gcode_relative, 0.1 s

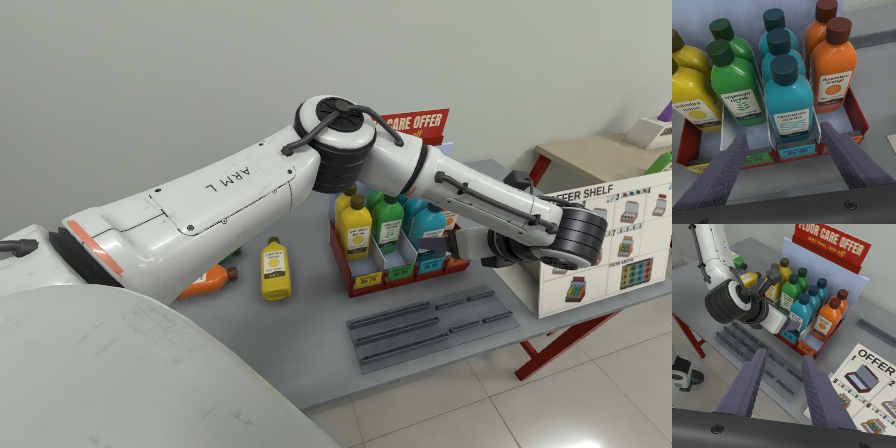R 573 -177 415, 7 74 -67, 99 -10 0, 44. L 599 94 192, 46 54 -71, 75 -66 0, 90. Base. Head 36 42. Camera 138 48 598, 60 44 -67, 59 -81 0

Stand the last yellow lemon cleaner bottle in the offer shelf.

T2 G91 G1 X-17.2 Y12.1 Z0.4 A-1.5 B2.0 C-1.8 S96.3
